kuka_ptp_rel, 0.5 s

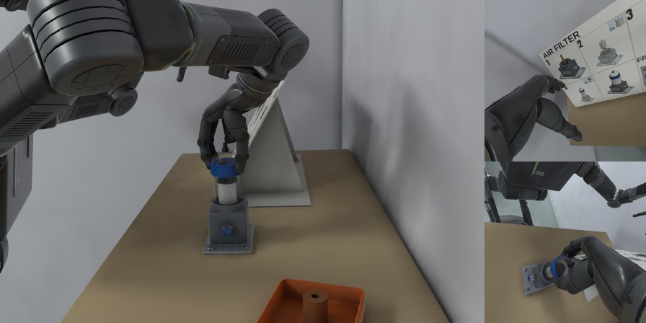R joints 137 40 -124 86 -24 84 90, 458 -174 139, 0 -1 -100, -54 84 0, 44, tips 14 18 124, 24 76 125, 6 77 125, -10 42 56, -22 42 51. L joints 92 50 -31 102 67 -115 33, 504 319 239, 0 0 -100, -100 0 0, 96, tips 15 12 123, 21 -106 124, 4 -106 125, -13 -107 122, -28 -104 102. Torso joints 180. Base. Camera 309 -964 357, 21 94 -26, 97 -23 -4

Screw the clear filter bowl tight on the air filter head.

R: PTP_REL {A1 3.39, A2 7.67, A3 0.11, A4 9.88, A5 -7.72, A6 -15.06, A7 25.59}
R: GRIP(27.2)
R: SET_thumb({thumb_x 5.2, thumb_y 0.4, thumb_z -0.4})
R: SET_middle({middle_x 0.3, middle_y -0.9, middle_z 0.0})
L: PTP_REL {A1 0.03, A2 -0.16, A3 -0.16, A4 -0.32, A5 -0.19, A6 0.12, A7 -0.16}
